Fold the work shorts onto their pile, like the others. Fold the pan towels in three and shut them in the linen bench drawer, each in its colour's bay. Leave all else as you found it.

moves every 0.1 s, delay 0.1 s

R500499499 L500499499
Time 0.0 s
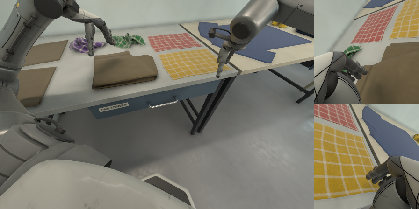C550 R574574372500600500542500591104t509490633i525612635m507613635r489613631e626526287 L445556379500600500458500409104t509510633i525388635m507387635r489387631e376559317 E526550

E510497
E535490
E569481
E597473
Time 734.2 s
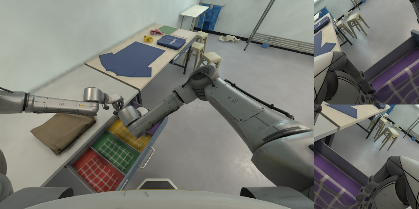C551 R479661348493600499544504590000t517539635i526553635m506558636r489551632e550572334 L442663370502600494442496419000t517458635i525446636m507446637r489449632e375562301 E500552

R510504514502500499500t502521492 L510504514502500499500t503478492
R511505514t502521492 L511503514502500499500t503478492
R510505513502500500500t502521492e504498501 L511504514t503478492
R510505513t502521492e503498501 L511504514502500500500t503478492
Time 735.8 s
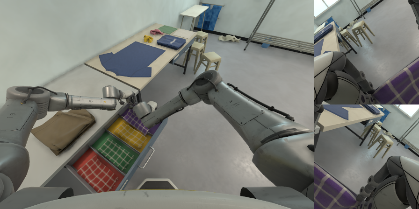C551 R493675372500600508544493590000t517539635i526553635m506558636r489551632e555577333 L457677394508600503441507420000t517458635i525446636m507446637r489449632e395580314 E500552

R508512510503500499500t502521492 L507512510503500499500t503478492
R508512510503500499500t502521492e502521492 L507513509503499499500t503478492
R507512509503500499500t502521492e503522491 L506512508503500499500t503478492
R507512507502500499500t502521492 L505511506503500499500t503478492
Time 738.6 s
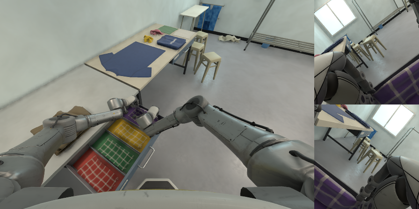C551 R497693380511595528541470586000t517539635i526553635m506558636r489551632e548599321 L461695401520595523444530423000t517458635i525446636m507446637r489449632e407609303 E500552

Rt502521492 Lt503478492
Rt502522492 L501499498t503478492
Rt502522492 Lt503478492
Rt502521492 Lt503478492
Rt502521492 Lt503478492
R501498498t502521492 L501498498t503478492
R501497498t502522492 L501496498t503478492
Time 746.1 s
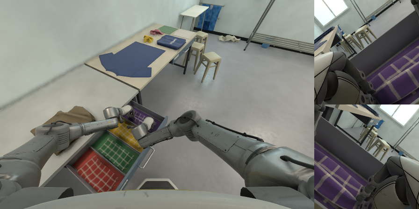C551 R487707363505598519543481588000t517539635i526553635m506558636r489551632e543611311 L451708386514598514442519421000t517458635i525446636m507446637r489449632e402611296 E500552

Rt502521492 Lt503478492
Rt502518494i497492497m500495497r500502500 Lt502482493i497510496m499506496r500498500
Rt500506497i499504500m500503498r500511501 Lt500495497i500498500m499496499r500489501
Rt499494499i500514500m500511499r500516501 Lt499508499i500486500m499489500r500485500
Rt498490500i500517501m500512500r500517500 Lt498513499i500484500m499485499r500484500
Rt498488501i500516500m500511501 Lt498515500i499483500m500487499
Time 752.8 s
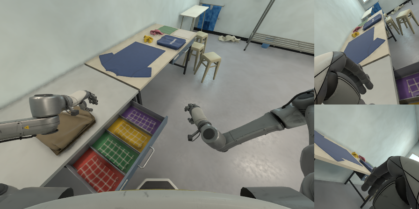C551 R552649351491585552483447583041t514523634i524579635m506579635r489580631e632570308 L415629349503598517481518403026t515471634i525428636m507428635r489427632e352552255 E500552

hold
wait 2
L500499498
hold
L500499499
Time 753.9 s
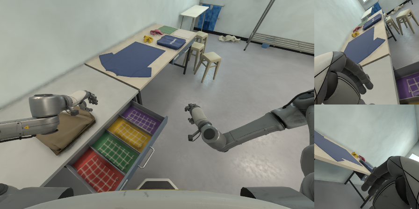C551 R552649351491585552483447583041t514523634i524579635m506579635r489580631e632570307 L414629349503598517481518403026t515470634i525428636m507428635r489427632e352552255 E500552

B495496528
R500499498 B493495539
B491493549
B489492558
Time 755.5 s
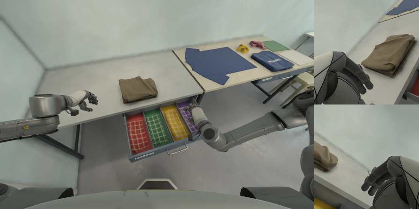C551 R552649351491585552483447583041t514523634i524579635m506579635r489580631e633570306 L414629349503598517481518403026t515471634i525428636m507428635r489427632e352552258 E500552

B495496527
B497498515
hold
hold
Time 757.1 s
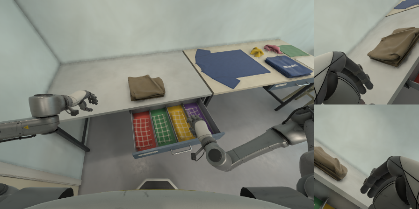C551 R552650332488580559483440578028t515529634i524572635m507574635r489574631e635580300 L414629349503598517481518403026t515471634i525428636m507428635r489427632e352552255 E500552

R499507472505499501500t499497501i500503501
R498508474504499501500i500504501m500501501e500522483
R498510475504499501500e502523478
R498510475505499501500e500523479
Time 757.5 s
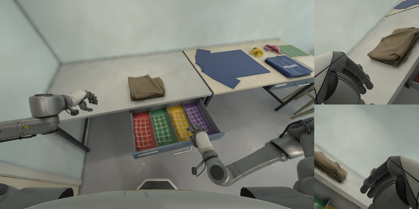C551 R551653320486576564484435574029t515528634i525573636m507574635r489574631e635590293 L414629349503598517481518403026t515471634i525428636m507428635r489427632e352552255 E500552

R498511476505499502500e498522479
R497516477504499502500e498523477
R497519479504499501500
R497520482504499501500
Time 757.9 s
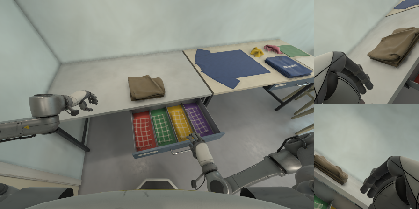C551 R550660310484570569484429568030t515528634i525573635m507574635r489574631e634603281 L414629349503598517481518403026t515471634i525428636m507428635r489427632e352552255 E500552

R497519486504499501500
R498516490
R499511493501500500500
R500505496501500500500
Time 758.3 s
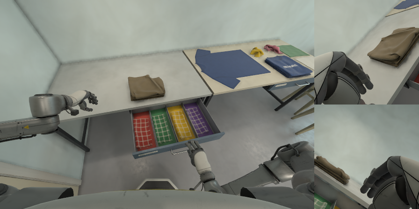C551 R549666306482567572484426565030t515528634i525573635m507574635r489574631e632608278 L414629349503598517481518403026t515471634i525428636m507428635r489427632e352552255 E500552

R500502498
hold
hold
hold
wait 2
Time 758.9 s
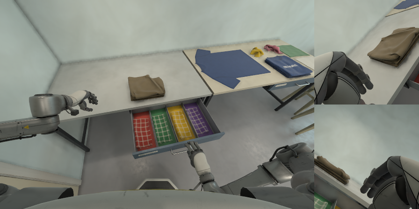C551 R549667305482567572484426565030t515528634i525573635m507574635r489574631e631609277 L414629349503598517481518403026t515471634i525428636m507428635r489427632e352552255 E500552

R501500499
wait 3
R501501500 L501501499
R501506500e499506503 L501506499e500508501
R500513499e499514503 L501513499e500515501
R500520499e499520501 L500519499e500521501
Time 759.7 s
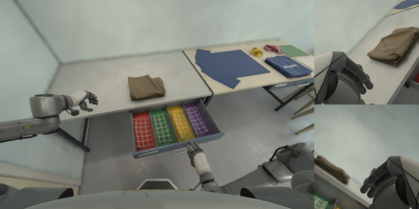C551 R549668306482567572484426565030t515528634i525573635m507574635r489574631e631609278 L414629350503598517481518403026t515471634i525428636m507428635r489427632e352553255 E500552

R500525499e498523499 L500524499e500525501
R501525499e499523499 L501524499e500525501
R501523499e499522500 L501522499e500524501
R501521499e500521501 L501520499e500522501
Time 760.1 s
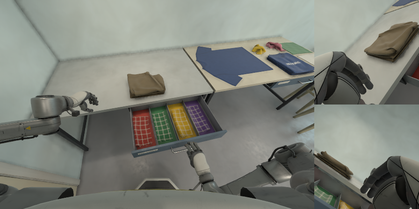C551 R549669305482567572484426565030t515528634i525573635m507574635r489574631e630610278 L414630349503598517481518403026t515471634i525428636m507428635r489427632e352554255 E500552

R500521499e500522501 L501521499e500523501
R500521499e500522500 L501521499e500523501
R500520499e500521500 L500520499e500521500
R501520499e500520501 L500519499e500521500
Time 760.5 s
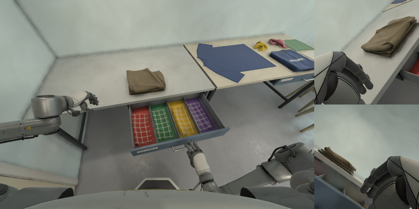C551 R549669305482567572484426565030t515528634i525573635m507574635r489574631e630610278 L414630350503598517481518403026t515471634i525428636m507428635r489427632e352554255 E500552

R501520499e500520501 L501520498e500521501
R501518500e501519501 L501518499e500520501
R500513500e502517502 L500513499e500515500
R500506499e502510502
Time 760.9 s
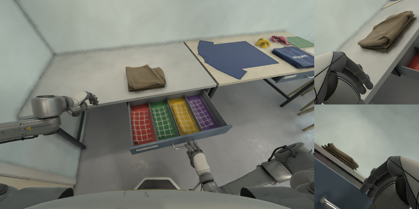C551 R549668306482567572484426565030t515528634i525573635m507574635r489574631e631610278 L414630350503598517481518403026t515471634i525428636m507428635r489427632e352554255 E500552

L501500499
R501500499
hold
hold
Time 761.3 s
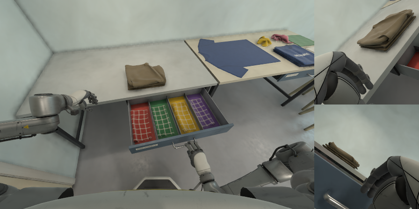C551 R549667305482567572484426565030t515528634i525573635m507574635r489574631e631609278 L414628350503598517481518403026t515471634i525428636m507428635r489427632e352552255 E500552

R500501500
R500502502
R500504503
R499506505
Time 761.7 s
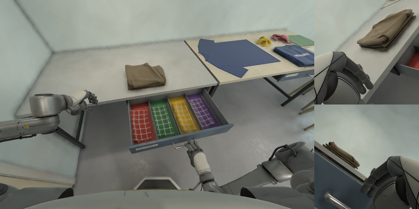C551 R549668306482567572484426565030t515528634i525573635m507574635r489574631e631609278 L414629350503598517481518403026t515471634i525428636m507428635r489427632e352552255 E500552

R499507506
R499508507
R498508508
R498507508
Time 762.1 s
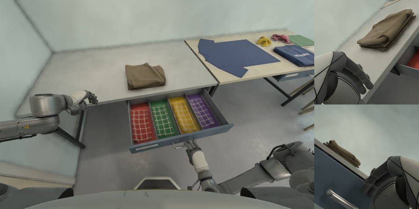C551 R548671309482567572484425565030t515528634i525573635m507574635r489574631e629611279 L414629349503598517481518403026t515471634i525428636m507428635r489427632e352552255 E500552

R499507507
R500508507
R499507506
R499506505
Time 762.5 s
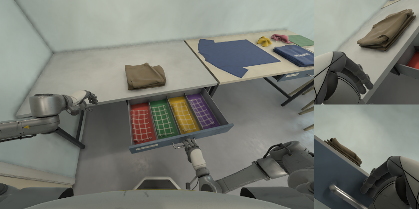C551 R547674312482567572484426565030t515528634i525573635m507574635r489574631e628611280 L414629349503598517481518403026t515471634i525428636m507428635r489427632e352552255 E500552

R499504504
R499503503
Re497500505
hold
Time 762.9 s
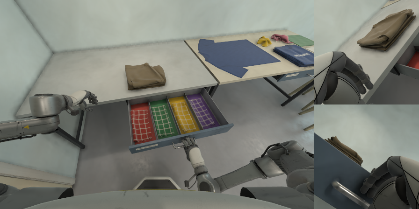C551 R547676314482567572484426565030t515528634i525573635m507574635r489574631e627612280 L414629349503598517481518403026t515471634i525428636m507428635r489427632e352552255 E500552

hold
hold
Rt501504500i500496500m500496500r500497500
Rt501506500i500495500m500495500r500495500
Ri500495500m500495500r500495500
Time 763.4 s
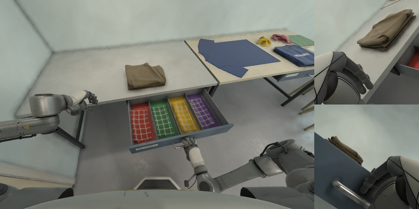C551 R547677315482567572484426565028t515529634i525573635m507573635r489574631e626612282 L414629349503598517481518403026t515471634i525428636m507428635r489427632e352552255 E500552

Rt501505500i500495500m500495500r500495500
Rt501504500i500495500m500495500r500495500
Rt500499500i500495500m500495500r500495500
Ri500494500m500494500r500495500
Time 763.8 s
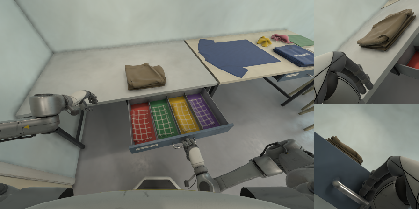C551 R547677314482567572484426565016t516534635i525566636m507566636r489567631e626612281 L414629349503598517481518403026t515471634i525428636m507428635r489427632e352552255 E500552

Ri500494500m500494500r500495500
Ri500494500m500494500r500495500
Ri500494500m500494500r500495500
Rt501506499i500498499m500499499r500495500
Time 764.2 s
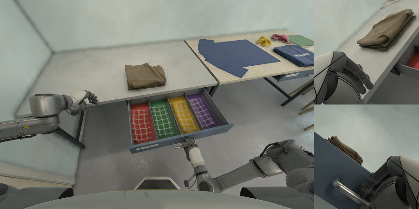C551 R547677314482567572484426565011t516532634i525559636m507559636r489561631e626612281 L414629349503598517481518403026t515471634i525428636m507428635r489427632e352552255 E500552

Rt501512497i499495497m500498498r500496500
Rt500502500i500498500m500499500
Rt500507498i499496499m500497500r500498499
Rt501513496i499492497m500496499r500497499
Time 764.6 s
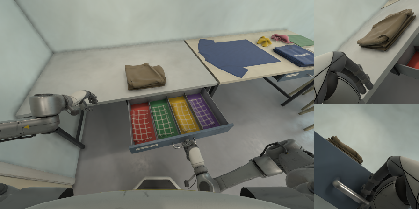C551 R547677314482567572484426565005t516535634i525555635m507556635r489557632e626612281 L414629349503598517481518403026t515471634i525428636m507428635r489427632e352552255 E500552

Rt502518494i498489495m500495497
Rt502518494i498491496m500497498r500497499
Rt502518494
Rt502517494
Rt502517494m499498499
Rt502517494
Rt502517495
Rt502517495
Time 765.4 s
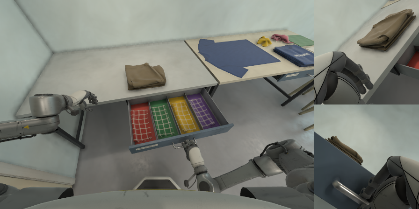C551 R547677315482567572484426565003t516535634i525553635m506554634r489555631e626612281 L414629349503598517481518403026t515471634i525428636m507428635r489427632e352552255 E500552

Rt502518495
Rt502518494
Rt501518494
Rt501518494
Rt501517495m500499500
Rt501517495
R500499500t502518494m500497498r500497499
R500499503t502518495m500497498
R499499507t502518494
R498499512t502518494
R496499517t502519495
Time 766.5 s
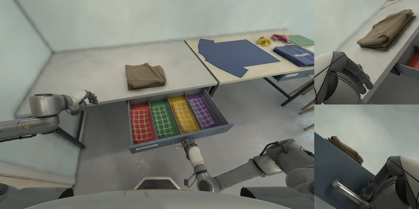C551 R546677316482567572484426565002t516534634i524551634m506552633r489553631e626612282 L414629350503598517481518403026t515471634i525428636m507428635r489427632e352552255 E500552

R496499520t502519495
R496499521t502519494
R495499521t502519494
R495499521t502518494
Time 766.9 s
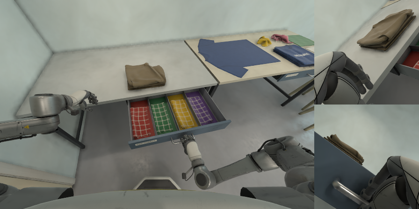C551 R544677323482567572484426565001t516534634i524551634m506551633r489553631e625611285 L414629350503598517481518403026t515471634i525428636m507428635r489427632e352552255 E500552

R495499522t502518494
R495499521t502518494
R495498521t502518495
R496498521t502518495
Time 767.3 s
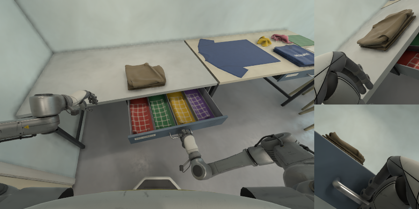C551 R542677333482567572484426565000t516534634i524550634m506551633r489553631e622610289 L414629349503598517481518403026t515471634i525428636m507428635r489427632e352552255 E500552

R495499521t502518495r500499500
R495499520t502518494
R496499520t502518494
R495498521t502518494r500499500
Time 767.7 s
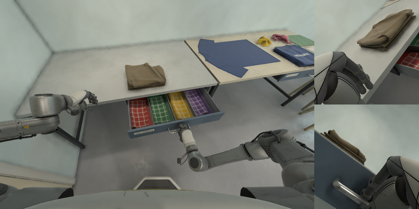C551 R540677342482567572484426565000t516534634i524550634m506551633r489552631e620609292 L414629349503598517481518403026t515471634i525428636m507428635r489427632e352552255 E500552

R495498521t502518495
R495498521t502518495
R496499520t502518494r500499499
R496498520t502518494
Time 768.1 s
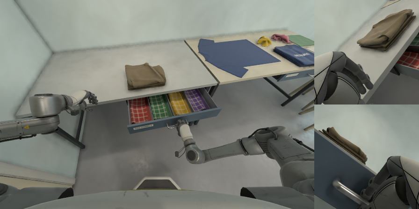C551 R538677349482567572484426565000t516534634i524550634m506551633r489551631e618609294 L414629349503598517481518403026t515471634i525428636m507428635r489427632e352552255 E500552

R495498520t502518494
R495498520t502518495
R495498520t502518495
R495498520t502518495
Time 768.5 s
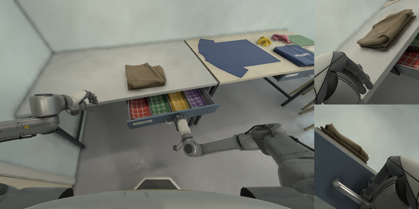C551 R536677358482567572484426565000t516534634i524549634m506551633r489551630e615609298 L414629349503598517481518403026t515471634i525428636m507428635r489427632e352552255 E500552

R495499520t502518495
R495499520t502519494
R496498520t502518494
R496498520t502518495
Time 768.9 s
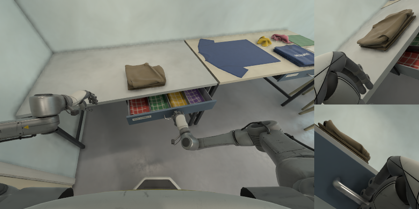C551 R533677368482567572484426565000t516534634i524549634m506551633r489551630e611608301 L414629349503598517481518403026t515471634i525428636m507428635r489427632e352552255 E500552

R495498520t502518495
R495498520t502518495
R495498520t502518494
R495498520t502518494
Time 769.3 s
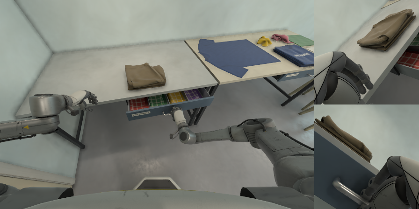C551 R531677375482567572484425565000t516534634i524549634m506551633r489551630e608608303 L414629349503598517481518403026t515471634i525428636m507428635r489427632e352552255 E500552

R495498520t502518495
R495498519t502518495
R496498519t502518495
R496498518t502518495
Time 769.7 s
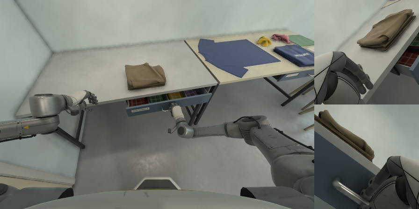C551 R529677384482567572484426565000t516534634i524549634m506551633r489551630e604608306 L414629349503598517481518403026t515471634i525428636m507428635r489427632e352552255 E500552

R496498517t502518495
R497498514t502518494
R497498510t502518494
R498498505t502518494
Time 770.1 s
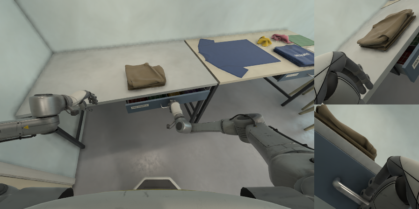C551 R528677391482567572484426565000t516534634i524549634m506551633r489551630e600608309 L414629349503598517481518403026t515471634i525428636m507428635r489427632e352552255 E500552

Rt502518495
R500498499t502518495
Rt502518495
Rt502518495
R500499500t502518494
R500499502t502518494
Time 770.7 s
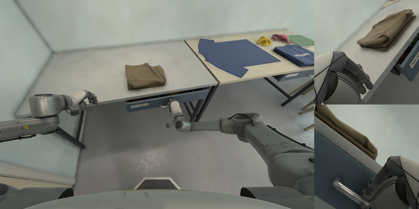C551 R527677393482567572484426565000t516534634i523549634m506551633r489551630e599608309 L414629349503598517481518403026t515471634i525428636m507428635r489427632e352552255 E500552

R500498503t502518495
R499498503t502518495
R499498503t502518495
R499498503t502518495
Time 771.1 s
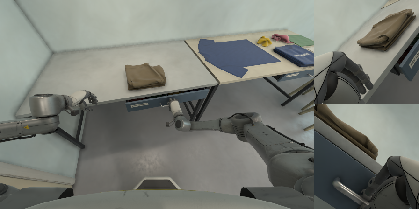C551 R527677394482567572484426565000t516534634i523549634m506551633r489551630e598608309 L414629349503598517481518403026t515471634i525428636m507428635r489427632e352552255 E500552

R499498504t502518494
R499498504t502518494
R499498504t502518495
R499498504t502518495
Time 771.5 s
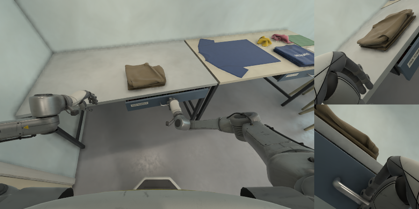C551 R526677396482567572484426565000t516534634i523549634m506551633r489551630e597608310 L414629349503598517481518403026t515471634i525428636m507428635r489427632e352552255 E500552

R499498504t502518495
R499498504t502518495
R500498504t502518494
R500497503t502518494
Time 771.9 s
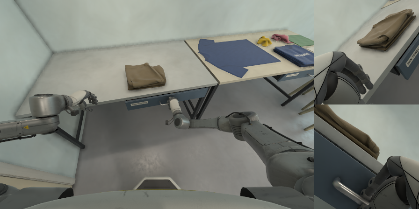C551 R526677398482567572484426565000t516534634i523549634m506551633r489551630e596608311 L414629349503598517481518403026t515471634i525428636m507428635r489427632e352552255 E500552

R499497503t502518494
R499498504t502518495
R499498504t502518495
R499498504t502518495
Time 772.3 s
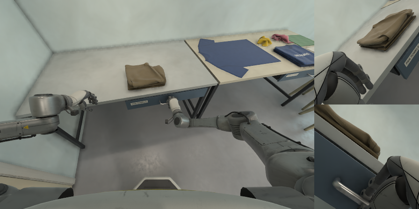C551 R525677400482567572484426565000t516534634i523549634m506551633r489551630e595608311 L414629349503598517481518403026t515471634i525428636m507428635r489427632e352552254 E500552

R500498504t502518495
R500498504t502518494
R499498503t502518494
R499498504t502518495
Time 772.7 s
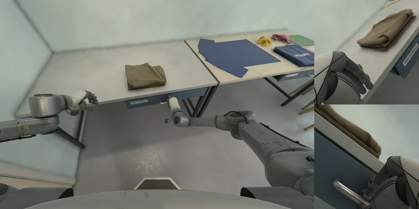C551 R525677402482567572484426565000t516534634i523549634m506551633r489551630e593608312 L414629349503598517481518403026t515471634i525428636m507428635r489427632e352552255 E500552

R499498504t502518495
R499498504t502518495
R499498503t502518495
R499497503t502518495
